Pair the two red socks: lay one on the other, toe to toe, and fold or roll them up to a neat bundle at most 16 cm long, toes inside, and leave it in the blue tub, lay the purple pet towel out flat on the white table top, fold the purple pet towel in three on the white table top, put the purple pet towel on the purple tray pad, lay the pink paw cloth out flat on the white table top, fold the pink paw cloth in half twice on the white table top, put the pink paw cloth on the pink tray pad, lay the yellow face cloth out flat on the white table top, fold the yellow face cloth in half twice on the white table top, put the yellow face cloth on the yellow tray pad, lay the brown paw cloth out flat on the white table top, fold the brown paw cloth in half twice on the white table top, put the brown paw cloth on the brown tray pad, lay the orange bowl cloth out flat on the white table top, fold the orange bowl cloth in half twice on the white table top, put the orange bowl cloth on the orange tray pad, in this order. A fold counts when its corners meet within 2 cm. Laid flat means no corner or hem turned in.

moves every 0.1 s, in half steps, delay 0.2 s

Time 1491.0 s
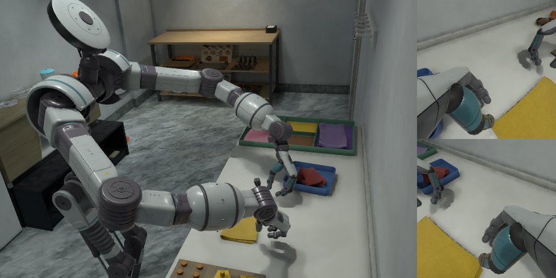C527 R538737527463582544592538507025t521535653i530581654m506581654e428655466 L555737590445582483426462555026t521465653i530419655m506419654e491648694

R498496502499494496500 L499490504499500494500
R497492507499488494500t500497500i500503500m500503500 L498480511498500490500t501502500i500498500m500498500
R494486513498480490500t501497500i500503500m500503500 L493472517495500485500m500499500
R489484518498474486500e497492496 L486466523493500481500t500502500i500498500m500498500
R487484520498472486500t500496500i500504500m500504500 L480464526492500477500
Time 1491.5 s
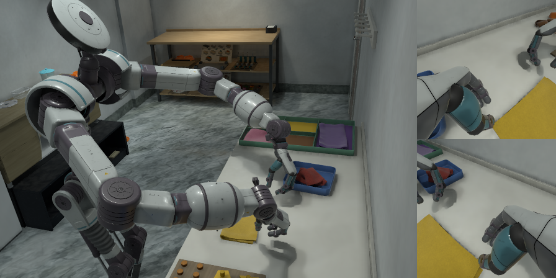C527 R537736528463584540593534515031t521533653i530583654m506584654e428655466 L555734592451585481423468555029t521466653i530417655m506417655e490645700

R488484522497470484500m500503500 L476464526494500475500t500502500i500498500m500498500
R486492527497470484500t500495500i500505500m500505500 L472474527494500477500t500502500
R486494527497470484500t500497500i500502500m500502500 L472476527492500477500t500502500i500498500m500498500
R487494529498468486500t500495500i500505500m500505500 L468482528492500477500t500502500i500498500e469482564
R485496533498468486500t500497500i500502500m500502500 L460488529492500477500t500502500i500498500m500498500
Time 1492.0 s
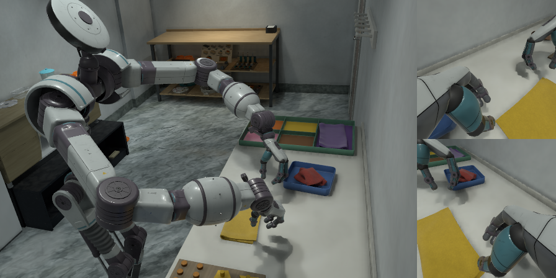C527 R534733533466590529590523536040t521528653i530588654m506589654e427654465 L550726598469592477419487557033t521469653i530415655m506415655e485640715

R484498537497470484500t500495500i500505500m500505500 L453490533492500477500t500503500i500498500m500498500
R483500540497470484500t500498500i500502500m500502500 L447490534492500477500i500498500m500498500
R483500540497470484500t500495500i500505500m500505500e505502503 L441490535492502477500t500503500i500498500m500498500
R483500542497470484500t500498500i500502500m500502500 L437494533492502477500i500498500m500498500
R483500542497470484500t500495500i500505500m500505500 L434496530492500477500t500502500i500498500m500498500
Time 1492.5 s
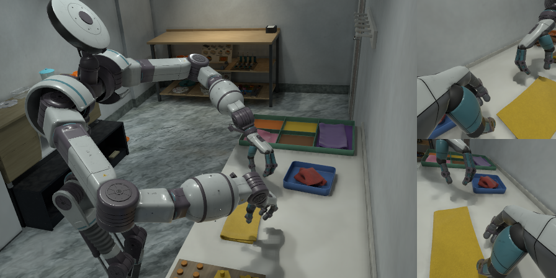C527 R530733543474595516577511562051t521523653i530594654m506594654e427656466 L538723607492595469418511557040t521472653i530412655m506412655e471640736

R483500542498468486500t500498500i500502500m500501500 L430498527492500477500t500502500i500498500m500498500
R483500540498468486500t501495500i500505500m500504500 L427500525494500475500t500503500i500498500m500498500e426544556
R482500538498472486500t501498500i500501500m500501500 L427502523494500475500i500498500m500498500
R482504536498474486500t500495500i500504500m500505500 L426508519492500475500t501503500i500497500m500497500e430538543
R482506536498476488500t500499500i499500500m500501500 L428514519492500477500t501500500i500499500m500499500
